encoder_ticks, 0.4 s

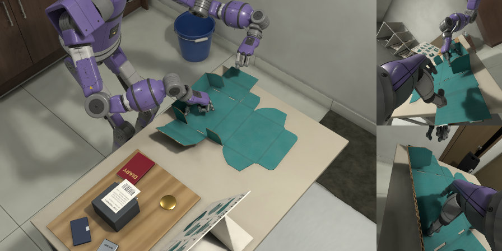R joints 60 27 -48 102 41 -67 2, 495 -17 813, 1 0 -100, 66 75 1, 69, tips 15 -11 123, 15 102 125, 6 44 75, -10 40 66. L joints 58 36 -11 71 97 -88 -77, 528 229 881, 8 -40 -91, -18 89 -41, 30, tips 16 -16 107, 16 -78 107, 6 -43 74, -10 -40 66. Torso joints 425. Base. Camera 1220 -1008 2246, -39 49 -78, 80 60 -3
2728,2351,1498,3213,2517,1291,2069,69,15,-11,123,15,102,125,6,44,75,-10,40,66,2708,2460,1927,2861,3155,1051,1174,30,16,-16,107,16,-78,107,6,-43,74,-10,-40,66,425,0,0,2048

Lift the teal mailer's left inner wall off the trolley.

2717,2350,1491,3190,2516,1311,2053,54,13,8,127,17,89,128,6,44,75,-10,40,66,2765,2445,1907,2620,3133,1016,982,30,15,-16,107,16,-78,107,6,-43,74,-10,-40,66,424,0,0,2048
